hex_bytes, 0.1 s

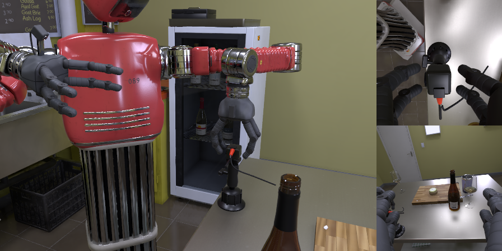R -176 122 589, 93 22 -31, -34 11 -93, 126, tips 18 -74 147, 18 74 147, -18 74 147, -18 -74 147. L 129 332 807, 0 100 0, 91 0 -41, 55, tips 18 35 147, 18 -36 147, -18 -35 147, -18 36 147. Camera 505, 0 31 95, 100 -1 0

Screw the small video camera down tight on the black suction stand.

8008008008008008000008008008008008008008008008008008008008008007A68008026C692B800800800800800800800800800800800800
